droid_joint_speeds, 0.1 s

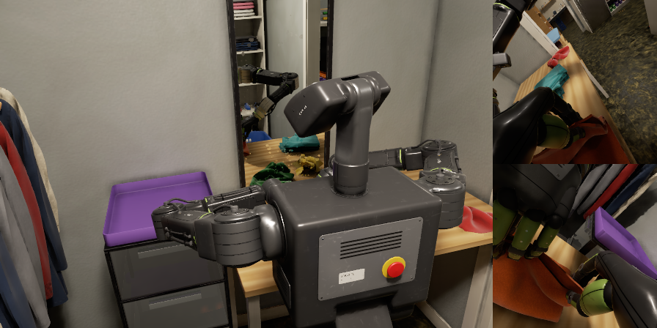R joints 85 42 -100 93 125 -44 -58, 471 -71 895, 0 17 -99, 3 98 17, 2, tips 16 41 123, 21 58 126, 4 57 125, -13 52 122, -27 54 109. L joints 69 28 -83 118 71 -50 2, 334 -72 905, 1 -14 -99, -5 99 -14, 1, tips 16 -38 126, 22 -56 127, 5 -53 127, -13 -48 122, -28 -50 109. Torso joints 404. Base. Camera -564 313 1580, 90 -18 -40, -22 -97 -6

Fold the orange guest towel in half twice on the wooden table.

[0.17, -0.39, -0.30, -0.10, -0.17, 0.13, 0.33, 1.00, 0.000, 0.000, 0.000, 0.000, 0.000, 0.000, 0.000, 0.000, 0.000, 0.000, 0.000, 0.000, 0.000, 0.000, 0.000, -0.30, 0.50, 0.00, 0.14, 0.10, 0.49, -0.50, 1.00, 0.000, 0.000, 0.000, 0.000, 0.000, 0.000, 0.000, 0.000, 0.000, 0.000, 0.000, 0.000, 0.000, 0.000, 0.000, 0.010, 0.000, 0.000, 0.00]
